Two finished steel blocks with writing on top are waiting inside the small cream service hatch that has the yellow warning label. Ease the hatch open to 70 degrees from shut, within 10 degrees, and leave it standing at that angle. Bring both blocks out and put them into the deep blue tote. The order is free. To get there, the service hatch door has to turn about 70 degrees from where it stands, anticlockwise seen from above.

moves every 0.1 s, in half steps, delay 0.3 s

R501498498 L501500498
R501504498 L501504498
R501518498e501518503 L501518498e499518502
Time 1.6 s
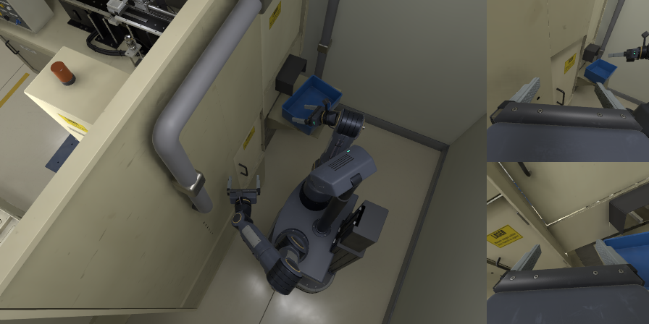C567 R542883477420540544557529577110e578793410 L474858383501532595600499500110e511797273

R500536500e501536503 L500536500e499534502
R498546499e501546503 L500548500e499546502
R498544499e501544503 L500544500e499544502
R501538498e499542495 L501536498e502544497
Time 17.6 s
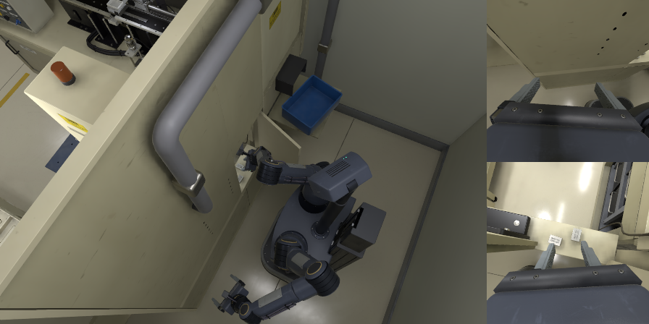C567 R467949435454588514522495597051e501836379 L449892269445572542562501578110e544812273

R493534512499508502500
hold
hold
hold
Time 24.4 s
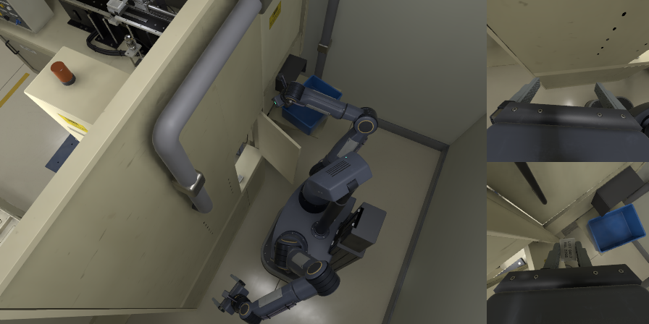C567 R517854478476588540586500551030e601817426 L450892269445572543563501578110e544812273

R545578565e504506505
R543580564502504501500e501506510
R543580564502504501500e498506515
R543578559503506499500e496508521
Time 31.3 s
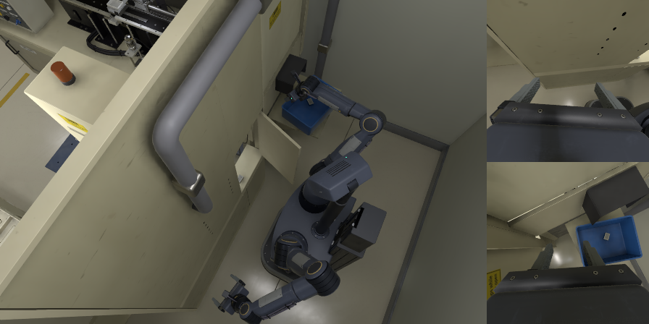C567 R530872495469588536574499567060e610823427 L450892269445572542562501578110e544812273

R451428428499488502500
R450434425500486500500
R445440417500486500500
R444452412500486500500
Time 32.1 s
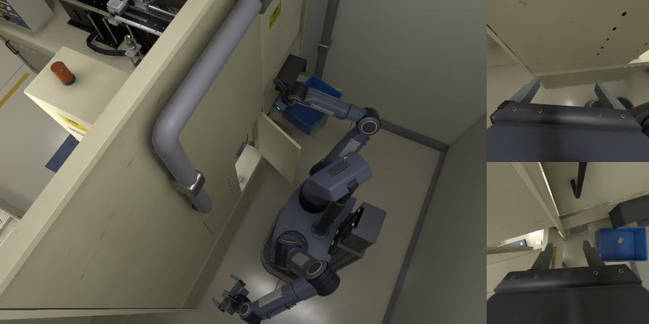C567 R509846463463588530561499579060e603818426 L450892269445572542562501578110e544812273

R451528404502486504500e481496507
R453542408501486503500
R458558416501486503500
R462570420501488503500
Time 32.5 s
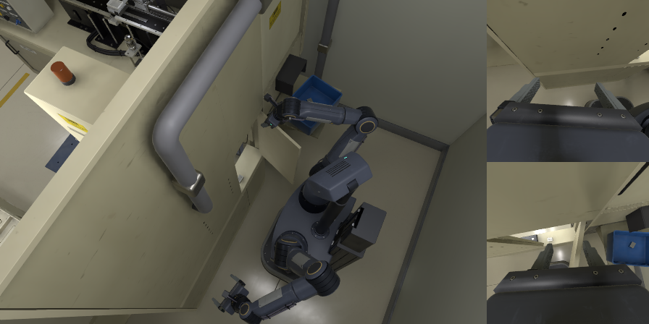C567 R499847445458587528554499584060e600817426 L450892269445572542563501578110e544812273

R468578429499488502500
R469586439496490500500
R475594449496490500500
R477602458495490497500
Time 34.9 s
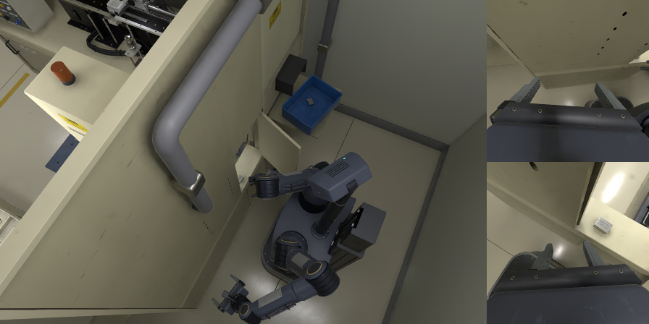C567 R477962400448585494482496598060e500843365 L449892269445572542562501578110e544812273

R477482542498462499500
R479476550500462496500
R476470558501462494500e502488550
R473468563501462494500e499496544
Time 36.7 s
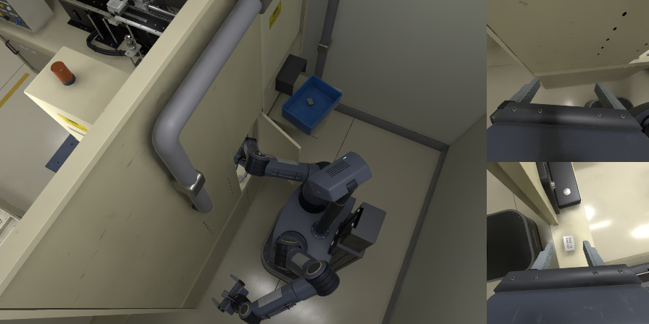C567 R461961426472588463420500561060e489853395 L449892269445572543563501578110e544812273

R494552494499486502500
R494568491497488501500e480558518
R493566489497492501500e482556510
R495554490e488544509
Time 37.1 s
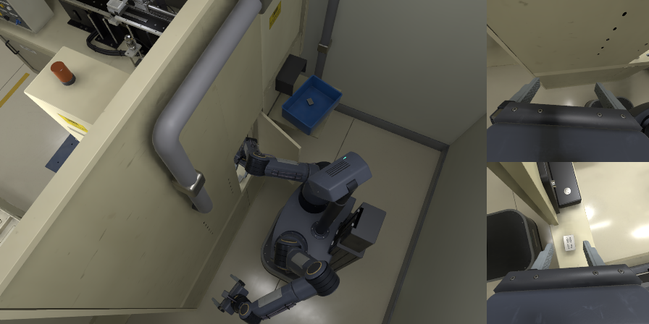C567 R461965426473588461418500558060e488857397 L449892269445572543563501578110e544812273

R497538493e492530505
R499516497
R501506498
hold
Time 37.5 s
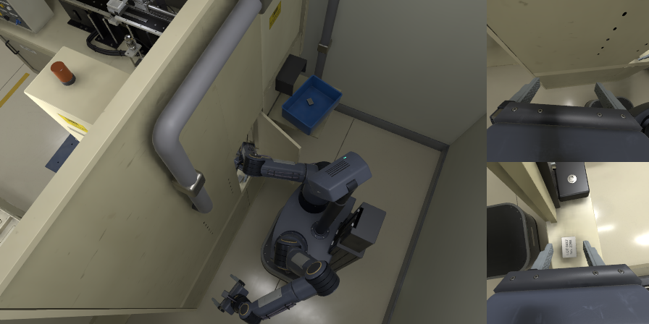C567 R460977424475588459415501553060e485865399 L449892269445572543563501578110e544812273

R502498501499500502460
R502498501499500502460
R502498501500500500460
hold
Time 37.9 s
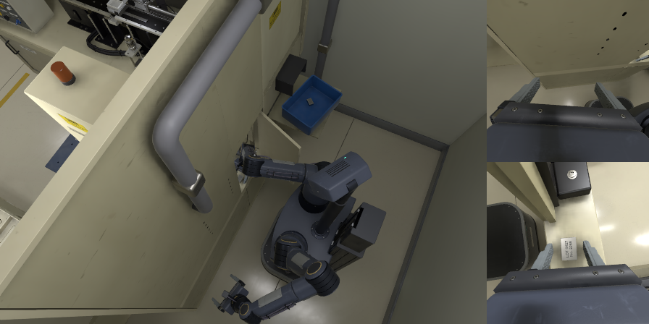C567 R460979423474588459416501554060e485867399 L449892269445572543563501578110e544812273

hold
R502498501500500500460
R503500499500500500468
hold
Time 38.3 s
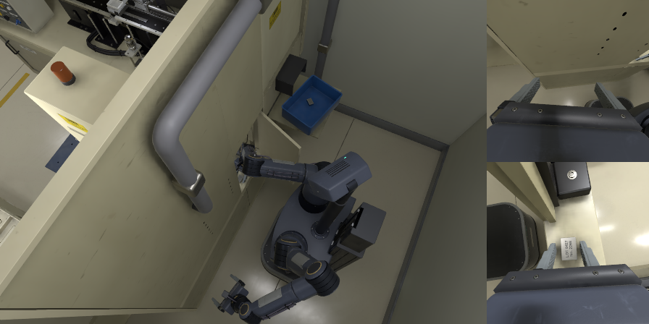C567 R459979424474587459416500554033e485867399 L449892269445572543563501578110e544812273

hold
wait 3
R508482495502508501500
R514468492502516501500
R522464487503526502500
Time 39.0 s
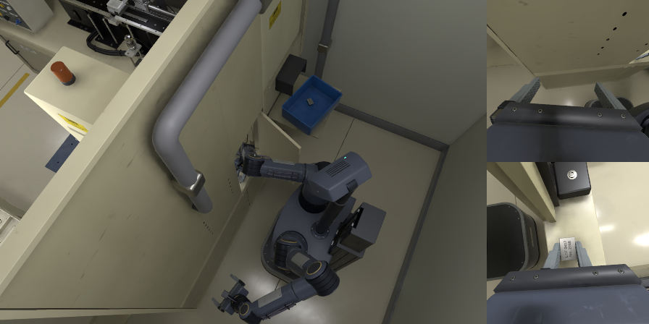C567 R460979423474587459416500554030e485867400 L449892269445572543563501578110e544812273

R531474484503532502500e512458470
R536482480504536500500e511466467
R537484482504538500500e512468470
R537484482503540499500e513468468
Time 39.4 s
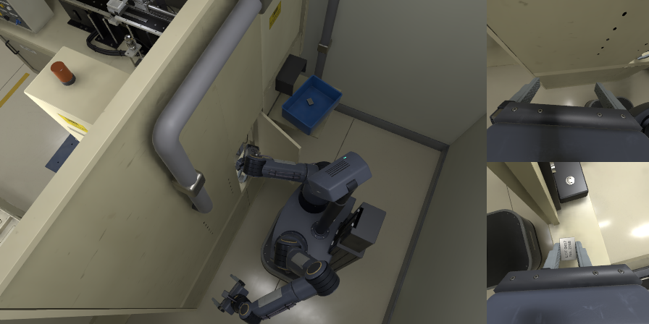C567 R464973421467588466426498567030e487859395 L449892269445572543563501578110e544812273

R535482481503538499500
R533478480503540499500
R532474482504538498500
R529466483504538498500
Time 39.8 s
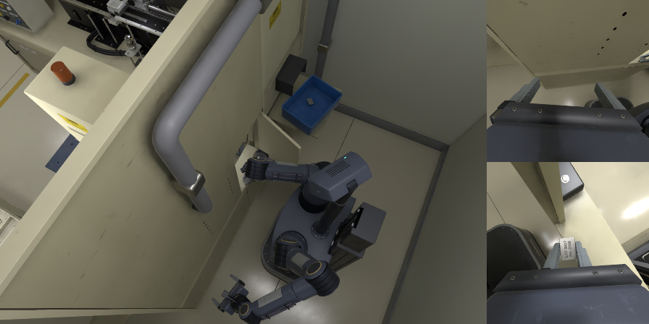C567 R470971418460589477445497583030e489854390 L449892269445572543563501578110e544812273

R528456482503540499500
R525442482501540498500
R524430484501538498500
R518414485501538498500
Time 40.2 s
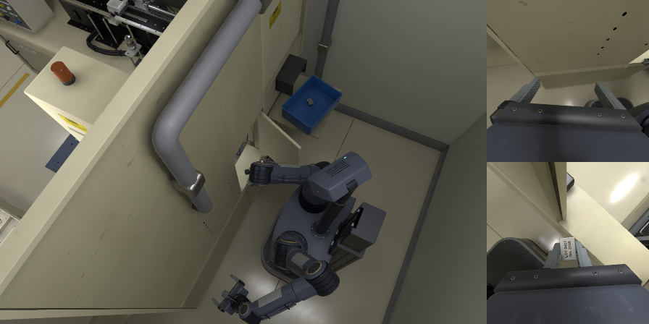C567 R476965414457590492471494595030e493846382 L449892269445572542563501578110e544812273

R517402487500536500500
R512404491498530499500e626396523
R510410495498526499500e631408559
R505418499498522499500e631422615
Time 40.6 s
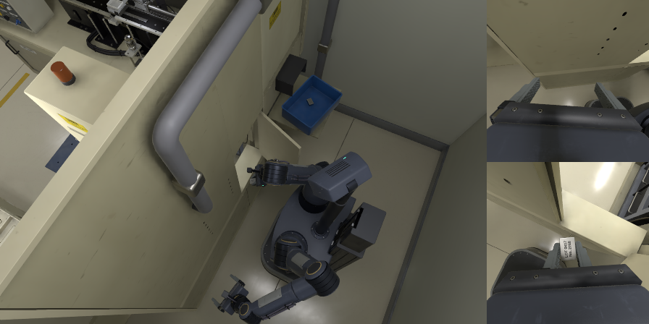C567 R481949411457590505498494600030e508829375 L449892269445572543563501578110e544812273

R502418504499518502500e633446651
R498416511502516504500e623472636
R506412509500516500500
R507400511499516502500
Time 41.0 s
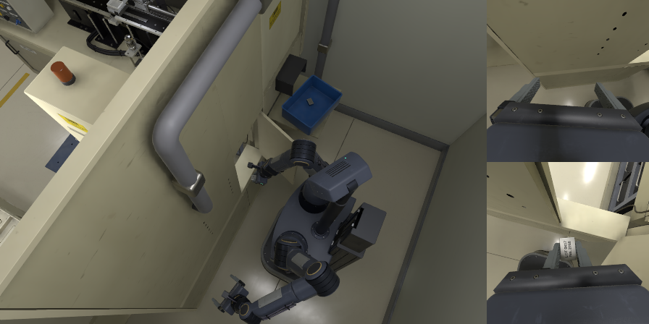C567 R483931409459591511517495599030e535809388 L449892269445572543563501578110e544812273

R509390515499516502500
R511384521499516502500
R510388525499516502500
R513388529499514502500
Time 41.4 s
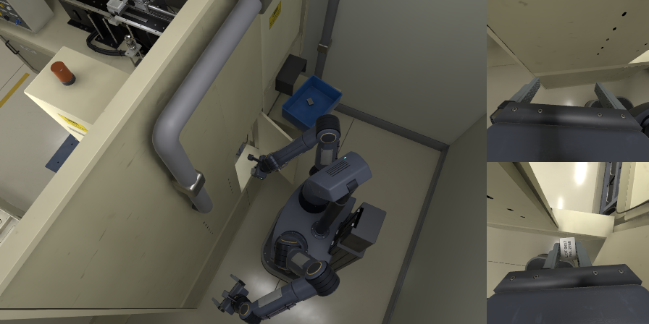C567 R484912411460590516528496596030e560805411 L449892269445572543563501578110e544812273

R514392534501512503500
R515390540501510503500
R517394545501510503500e547522522
R519398549501510503500
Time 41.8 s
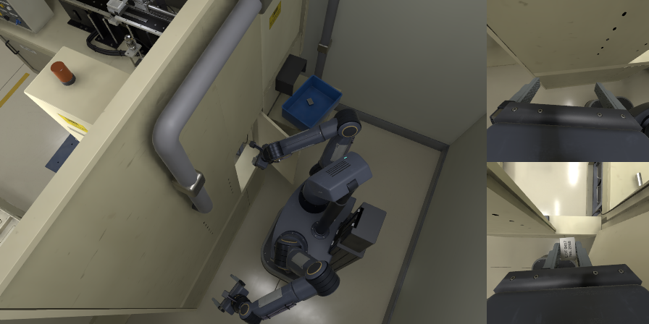C567 R487889416461590519538497592030e580808418 L450892269445572543563501578110e544812273

R523400554502508504500
R526404561502508504500
R528410569502508504500
R531418575503508502500
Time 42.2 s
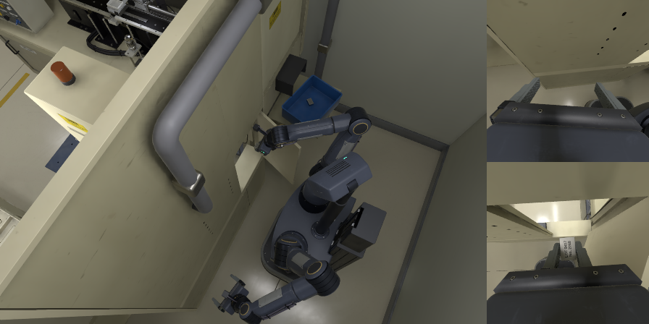C567 R491867426460589521544498590030e591812423 L450892269445572543563501578110e544812273

R536428583502508501500
R541444591501510503500
R547466596501510503500
R548494597502508501500e525514506
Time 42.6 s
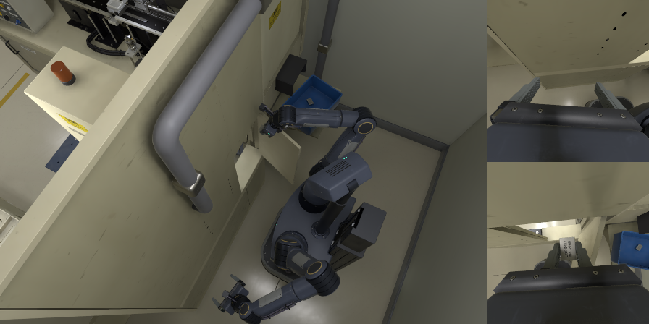C567 R498849440460588524548498588030e597815425 L450892269445572543563501578110e544812273

R548520597502510501500
R546542594502510501500
R546556586500510500500
R544566578500508500500
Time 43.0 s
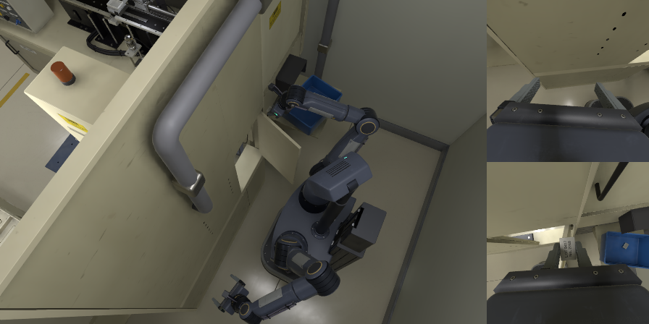C567 R507844460460588526554499584030e601817425 L450892269445572543563501578110e544812273

R541574574500508500500
R541580572500508500500
R539582566500508500500e510508506
R539586563500508500500
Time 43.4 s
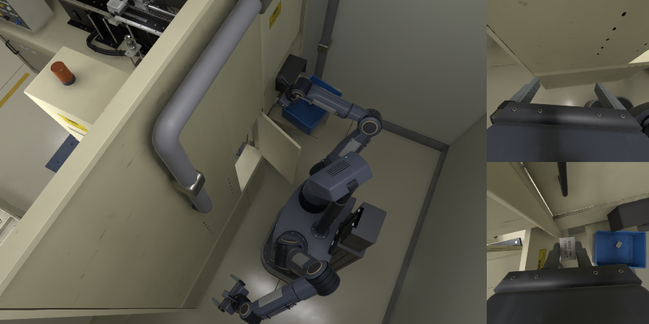C567 R516857478462588528559499581030e606820425 L450892269445572543563501578110e544812273

R536584560500506500500
R537586558500506500500
R539588559500508500500
R540588557500508500500
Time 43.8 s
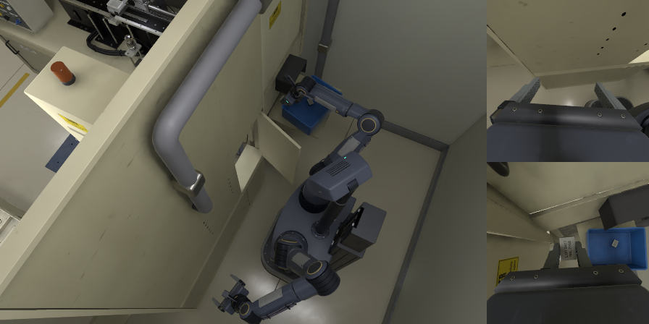C567 R524875492464588530563500577030e607821426 L450892270445572543563501578110e544812273

R539586555502508501500
R539588555502508501500
R542590554502508501500
R542588554502506501500
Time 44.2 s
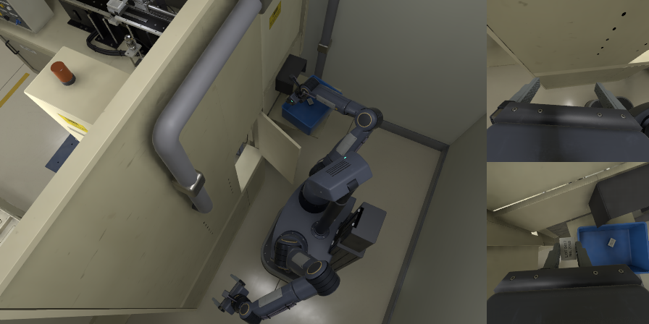C567 R534896506465588532568500574030e607825433 L450892270445572543563501578110e544812273

R541586551502506501500
R541588551502508501500
R541592548503508499500e510556541
R537590546503506499500e508556537
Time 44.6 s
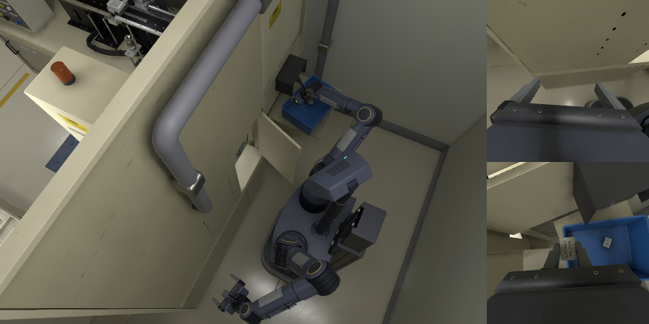C567 R541913516466588533571501571030e610833441 L450892270445572543563501578110e544812273

R537590544502506501500e508562537
R534596540500506500500
R528586531502506501500
R516570519
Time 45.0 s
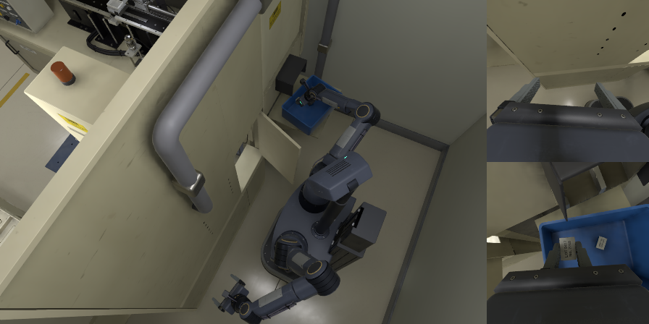C567 R551935527468588535574500567030e614850452 L450892270445572543563501578110e544812273

R509544508
R502520501
R500502500
R498496499
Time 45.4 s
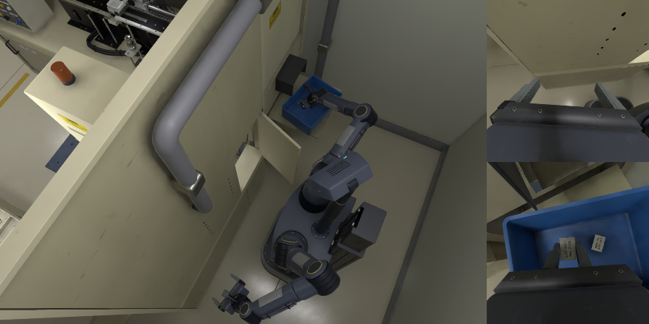C567 R555950532468587537576501565030e615859456 L450892270445572542563501578110e544812273

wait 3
R498496499
hold
hold
R499496497
hold
R501500498
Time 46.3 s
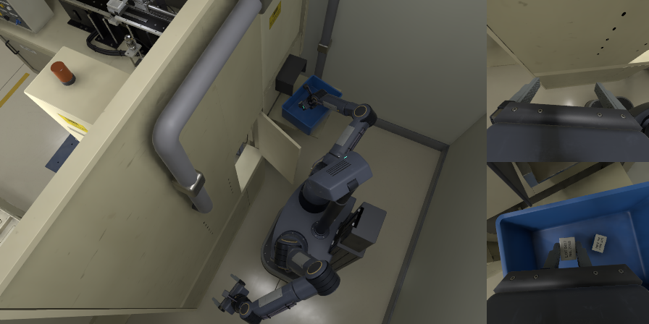C567 R555951532468587537576500565030e615861457 L450892270445572542563501578110e544812273

R500518500
R498540499
R498554499e491526515
R499556497
R501542498
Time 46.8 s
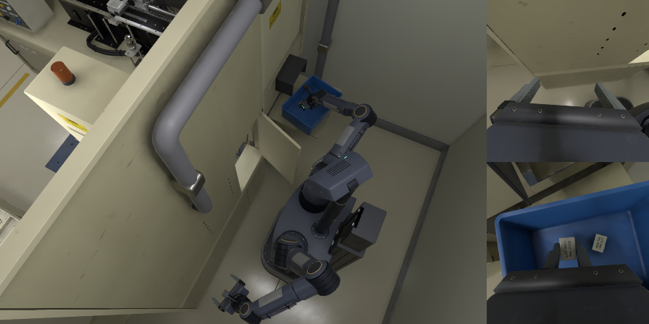C567 R555954532468587537576500565030e615864458 L450892270445572542563501578110e544812273

R499530497500500500516
R501516498
hold
hold
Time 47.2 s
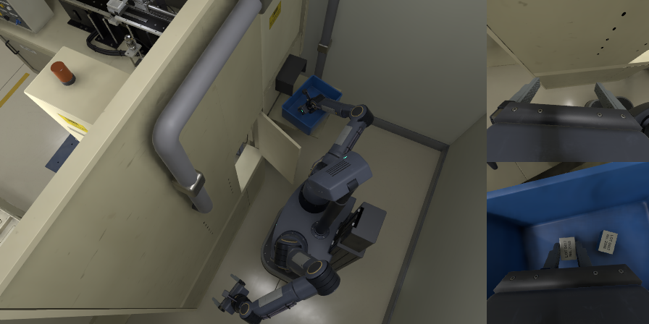C567 R555964532468587537576500565030e614869460 L450892270445572542563501578110e544812273

hold
hold
R500496500
R500480500
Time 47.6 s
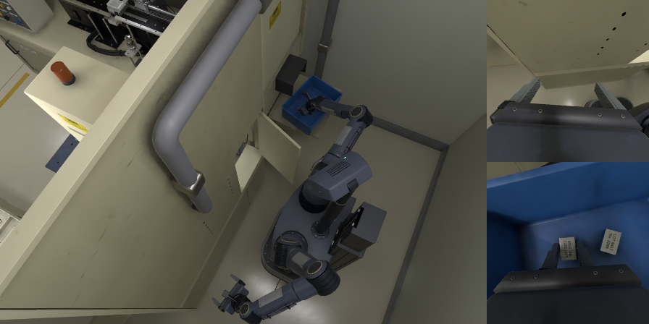C567 R555966532468587537576500565041e613870461 L450892270445572542563501578110e544812273

R500460500
R500438496
R501422494
R506416490e507444474
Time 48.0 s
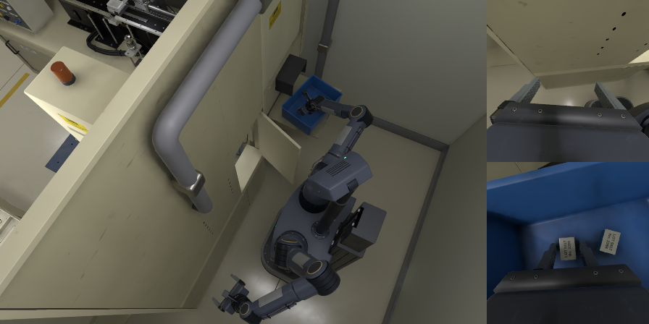C567 R555964532468587537576500565046e614868460 L450892270445572542563501578110e544812273

R512412484
R519416476
R523422470
R525426466
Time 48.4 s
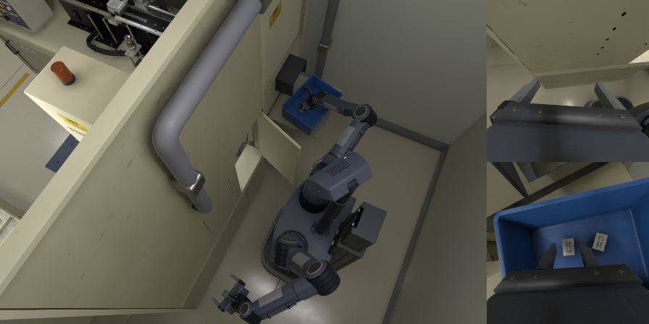C567 R556950531468587537576500565046e615860456 L450892270445572542562501578110e544812273

R526428465500500500500e515448446
R524440468
R519456476
R510476487
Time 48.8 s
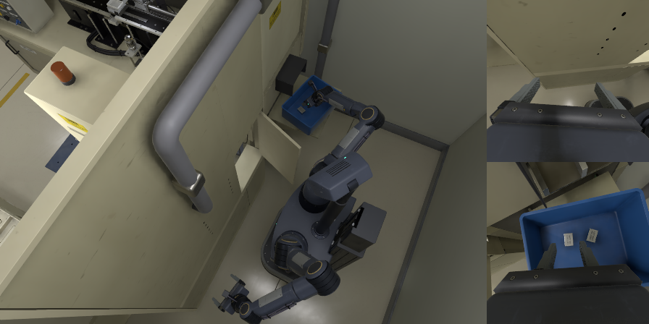C567 R560934526468587537576500565046e619849446 L450892270445572542562501578110e544812273

hold
hold
R500500500
hold
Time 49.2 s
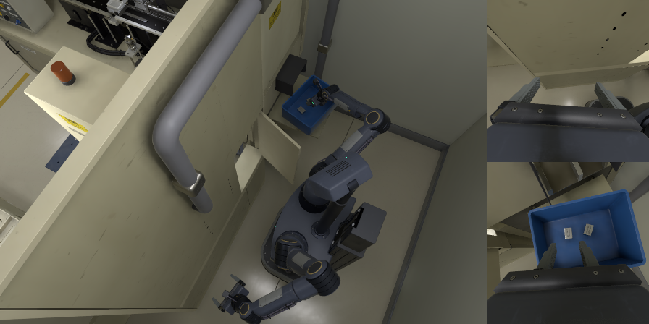C567 R564924521468587537576500565046e621842438 L450892269445572542562501578110e544812273

hold
hold
R500500500
hold
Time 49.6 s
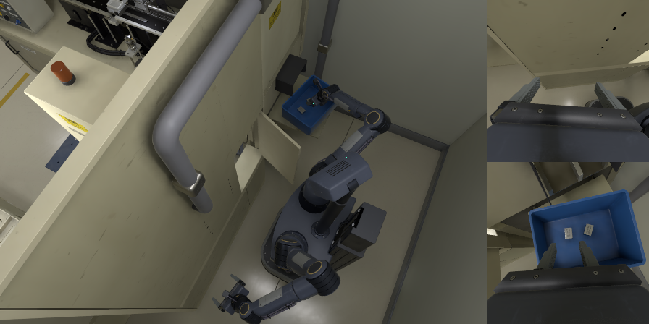C567 R564924521468587537576500565046e621842438 L450892270445572542563501578110e544812273

hold
hold
hold
hold
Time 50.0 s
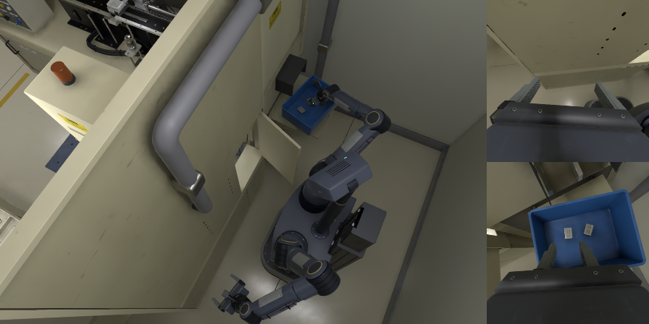C567 R564924521468587537576500565046e621842438 L450892270445572542563501578110e544812273

hold
hold
hold
hold
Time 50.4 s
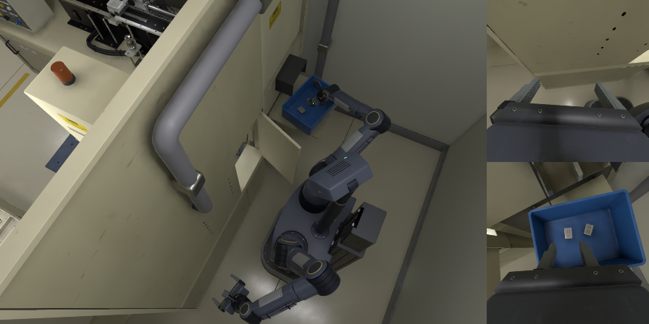C567 R564924521468587537576500565046e621842438 L450892270445572542563501578110e544812273

hold
hold
hold
hold
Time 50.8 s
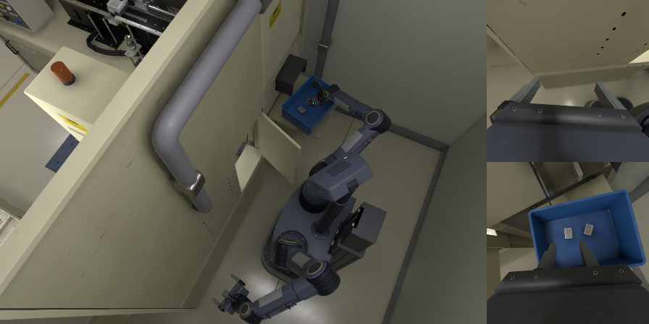C567 R564924521468587537576500565046e621842438 L450892270445572542563501578110e544812273

hold
hold
hold
hold
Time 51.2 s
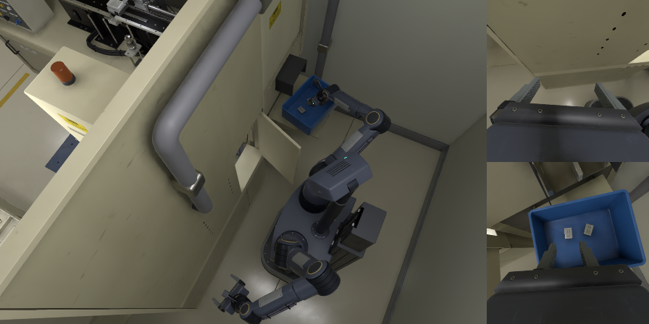C567 R564924521468587537576500565046e621842438 L450892270445572542563501578110e544812273

hold
hold
hold
hold
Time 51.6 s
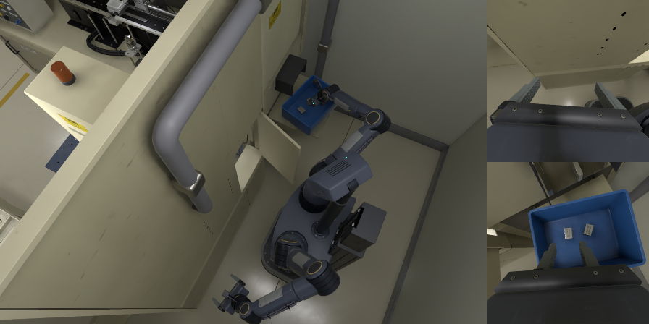C567 R564924521468587537576500565046e621842438 L450892270445572542563501578110e544812273

done
